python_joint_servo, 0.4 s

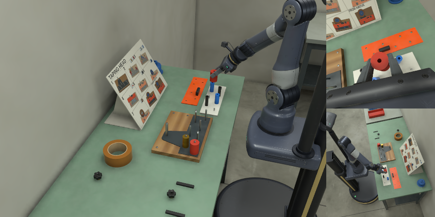R joints 43 7 125 65 28 87, 388 -173 150, 67 -4 -74, -6 -100 0, 36. Torso joints 502. Base. Camera 167 1325 997, 26 -77 -58, -95 -31 -1
arm.servo_j([0.744, 0.115, 2.187, 1.128, 0.489, 1.518])
arm.gripper.move(0.036)
torso.move(0.502)
base.move(0.000, 0.000, 0.000)

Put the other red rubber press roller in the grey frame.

arm.servo_j([0.502, 0.067, 2.241, 1.146, 0.525, 1.467])
arm.gripper.move(0.000)
